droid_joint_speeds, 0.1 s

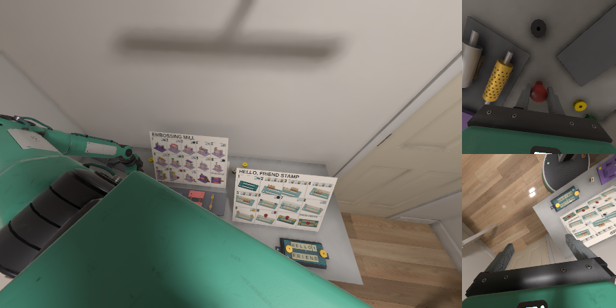R joints 47 77 -24 126 -83 114 -134, 406 -410 495, 0 0 -100, 0 100 0, 110. L joints 9 85 -66 75 104 -33 -66, 279 734 37, 0 0 -100, 73 69 0, 32. Torso joints 842. Base. Head 29 52. Camera 120 38 827, 54 30 -78, 48 -88 0

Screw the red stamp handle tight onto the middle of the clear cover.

[0.00, 0.00, 0.00, 0.00, 0.00, 0.00, 0.00, 0.00, -0.02, 0.35, 0.03, 0.33, 0.10, -0.03, 0.04, 0.79, 0.000, 0.000, 0.000, 0.00, 0.00, 0.00]
